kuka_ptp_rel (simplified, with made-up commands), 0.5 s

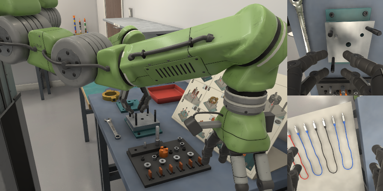R joints 35 5 62 40 128 137 3, 481 -476 171, 0 0 -100, 0 100 0, 126, tips 18 -74 147, 18 74 147, -18 74 147, -18 -74 147. L joints -26 -15 24 106 130 145 -20, 366 29 91, 1 -14 -99, 99 16 -1, 25, tips 18 21 146, 18 -21 146, -18 -19 146, -18 19 146. Torso joints 838. Base. Camera 283 -794 481, 13 92 -38, 99 -14 -1

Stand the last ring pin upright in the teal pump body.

R: PTP_REL {A1 -0.03, A2 -0.33, A3 0.32, A4 0.15, A5 -0.13, A6 0.17, A7 -0.10}
L: PTP_REL {A1 -16.05, A2 15.68, A3 -0.23, A4 -17.42, A5 1.75, A6 -1.94, A7 -12.77}
L: GRIP(26.6)
L: SET_middle({middle_x 0.0, middle_y -0.9, middle_z 0.2})
L: SET_ring({ring_x 0.0, ring_y 0.9, ring_z 0.2})
